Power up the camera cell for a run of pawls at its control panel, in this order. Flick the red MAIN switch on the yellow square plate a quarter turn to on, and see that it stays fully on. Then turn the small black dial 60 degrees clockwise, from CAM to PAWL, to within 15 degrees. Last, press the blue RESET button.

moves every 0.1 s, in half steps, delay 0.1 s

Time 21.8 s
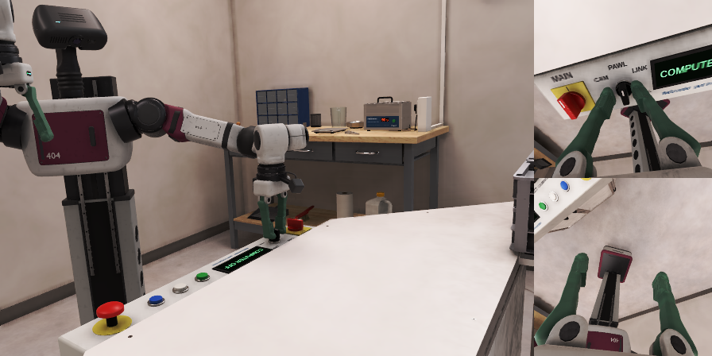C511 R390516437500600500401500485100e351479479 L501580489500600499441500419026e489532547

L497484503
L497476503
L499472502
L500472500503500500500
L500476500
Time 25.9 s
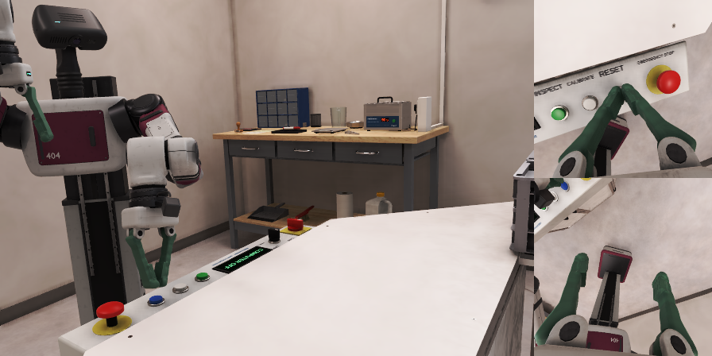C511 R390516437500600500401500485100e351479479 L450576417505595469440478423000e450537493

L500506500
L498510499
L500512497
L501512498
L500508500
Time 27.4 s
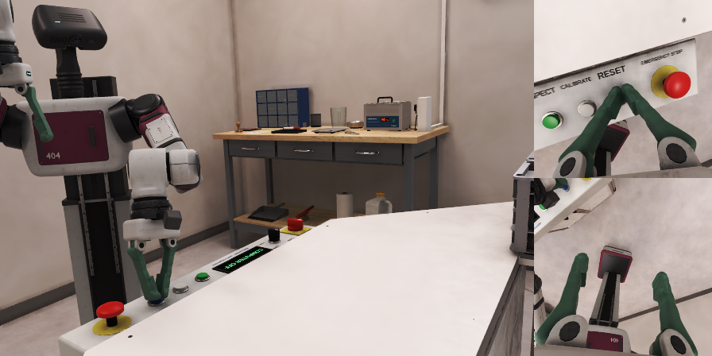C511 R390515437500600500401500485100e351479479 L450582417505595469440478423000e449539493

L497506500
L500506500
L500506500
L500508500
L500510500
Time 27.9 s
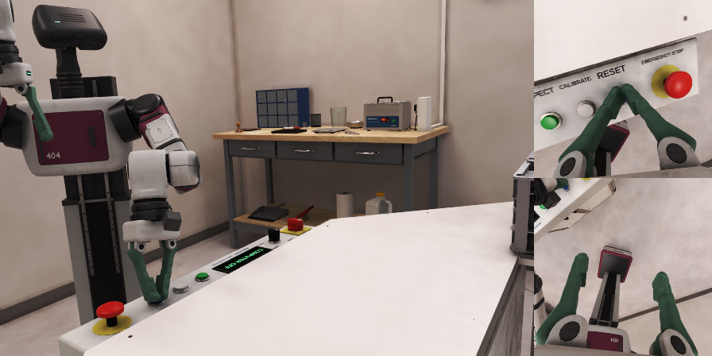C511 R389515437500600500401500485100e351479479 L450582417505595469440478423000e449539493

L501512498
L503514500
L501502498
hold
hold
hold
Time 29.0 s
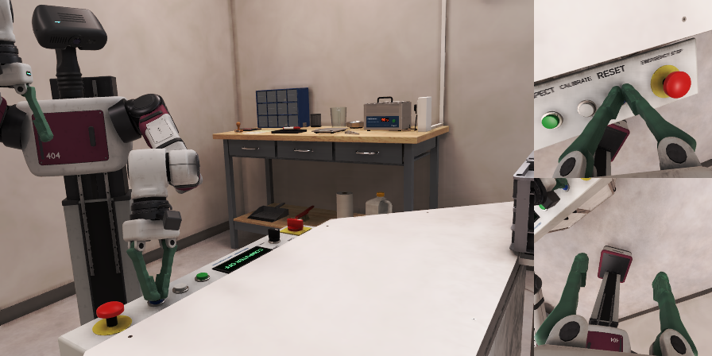C511 R390516436500600500401500485100e351479479 L450581417504595469440478423000e450539493

L502466504
L501458511
L500454518498500499523
L499456528496500499500
L499458538496500499540
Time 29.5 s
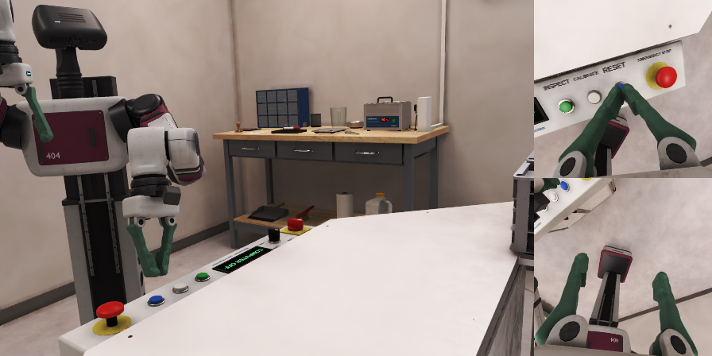C511 R390516437500600500401500485100e351479479 L451570421505594467440477423000e453539495

L500458545496500499540
L502458549494500500540
L501462551494500500540
L499466550494500500540
L501468548494500500540
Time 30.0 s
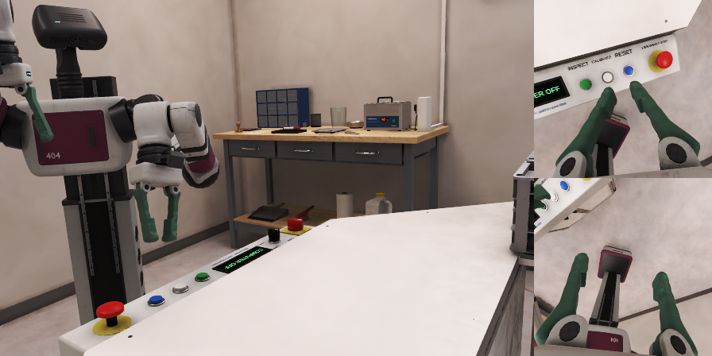C511 R390516437500600500401500485100e351479479 L451558435506592461440472425037e461542503

L502470547496500499540
L502472544496500499540
L500476540497500500540
L499482528497500500540
L500488516
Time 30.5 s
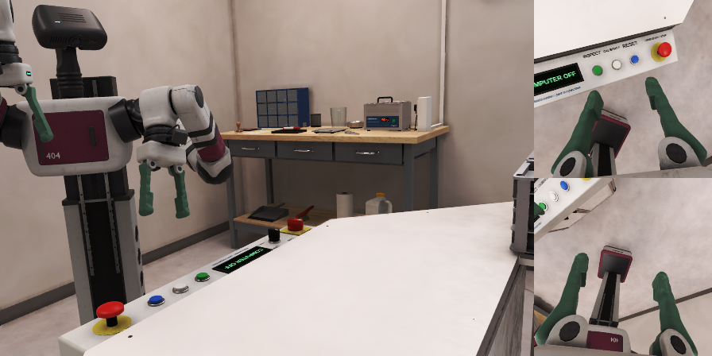C511 R390515437500600500401500485100e351479479 L451552445507590457439469427077e468541509

L499494507
L500496503
hold
hold
hold
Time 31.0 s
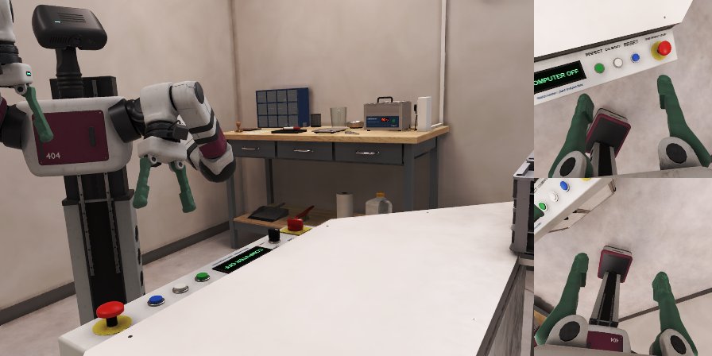C511 R390516437500600500401500485100e351479479 L451551446507590457439469426099e469541509

hold
hold
hold
hold
hold
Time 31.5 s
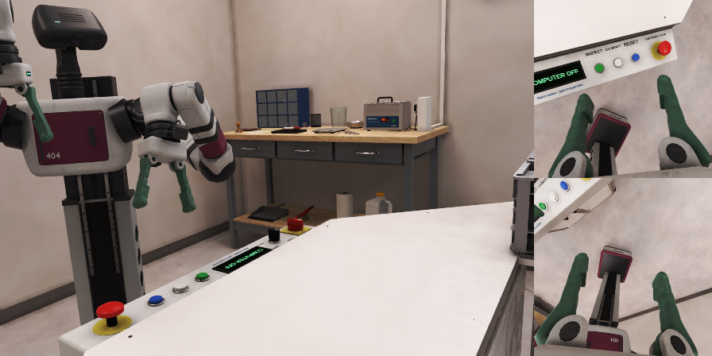C511 R390516437500600500401500485100e351479479 L451551446507590457439469426099e469541509

hold
hold
hold
hold
hold
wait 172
done
